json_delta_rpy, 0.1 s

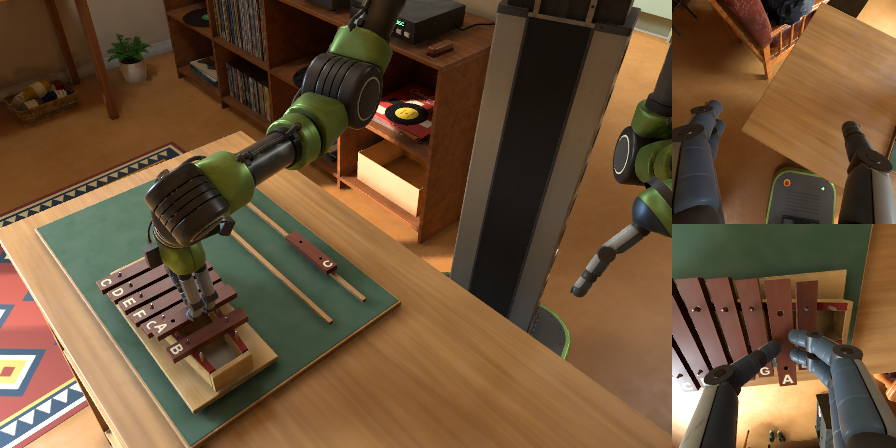R 689 -306 114, 1 3 -100, 33 94 3, 9, tips 0 -12 144, 12 14 147, -12 14 146. L 491 261 236, 59 6 -81, 10 -100 0, 126, tips 0 75 145, 12 -74 147, -12 -74 147. Base. Camera 1075 168 752, -66 -38 -65, -50 86 0

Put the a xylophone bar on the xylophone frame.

{"right": {"position": {"x": 0.0, "y": -0.2, "z": -2.4}, "grip": 0.00}}
